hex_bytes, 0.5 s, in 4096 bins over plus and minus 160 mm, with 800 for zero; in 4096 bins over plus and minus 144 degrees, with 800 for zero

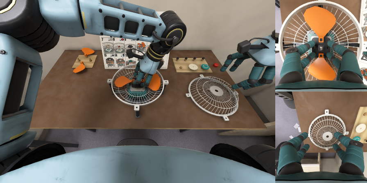R 349 249 222, 0 100 0, 1 0 100, 65, tips 18 -41 131, 19 41 131, -19 41 131, -19 -42 131. L 6 326 276, -36 93 1, 3 0 100, 30, tips 19 23 131, 19 -23 131, -19 -23 131, -19 23 131. Base. Head 0 57. Camera 444, 0 84 54, 100 0 0

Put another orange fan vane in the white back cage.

8008008008008008006AD800800800800800800800800800800800800B0D9596867D57E488CBBC800800800800800800800800800800800800800800800800800
